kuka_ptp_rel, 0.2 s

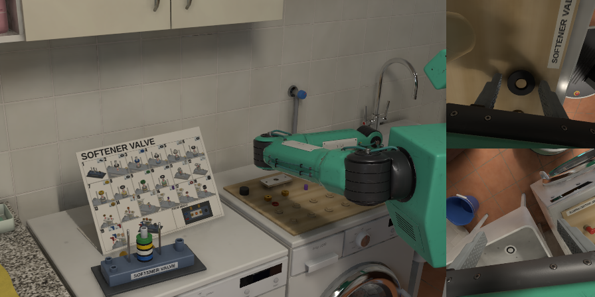R joints 81 66 -61 122 98 -110 56, 460 -334 216, 0 0 -100, 0 100 0, 110. L joints 80 19 -89 101 -100 89 6, 521 -7 27, 0 0 -100, -97 -23 0, 58. Torso joints 605. Base. Camera -1030 911 869, 90 -25 -37, -26 -97 2

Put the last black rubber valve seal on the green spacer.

L: PTP_REL {A1 0.01, A2 -0.13, A3 -0.04, A4 -0.09, A5 0.05, A6 0.09, A7 0.04}
L: GRIP(28.7)
